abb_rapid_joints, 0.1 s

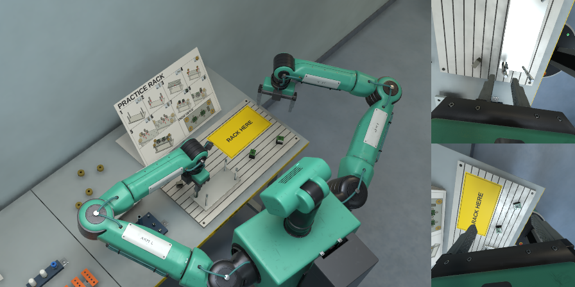R joints 116 61 -97 110 -73 100 -80, 513 -327 193, 0 1 -100, -76 -65 -1, 110. L joints 106 35 -95 122 -77 86 7, 443 91 102, 0 0 -100, -99 -17 0, 33. Torso joints 540. Base. Camera -268 593 1616, 44 -36 -82, -59 -81 4
T_ROB_R: MoveAbsJ [116.5,61.3,-97.2,110.2,-72.7,100.2,-80.5], vmax, fine, tool0;
T_ROB_R: g_MoveTo 110.0;
T_ROB_L: MoveAbsJ [105.7,34.7,-94.8,122.3,-76.9,86.4,6.5], vmax, fine, tool0;
T_ROB_L: g_MoveTo 33.3;
Set_torso [540.1];
Set_base [0.0,0.0,0.0];

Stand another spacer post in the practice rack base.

T_ROB_R: MoveAbsJ [116.5,61.2,-97.1,110.2,-72.6,100.2,-80.4], vmax, fine, tool0;
T_ROB_L: MoveAbsJ [106.2,41.3,-94.0,123.6,-76.0,88.7,1.7], vmax, fine, tool0;
T_ROB_L: g_MoveTo 35.6;
Set_base [-0.2,-0.2,0.0];
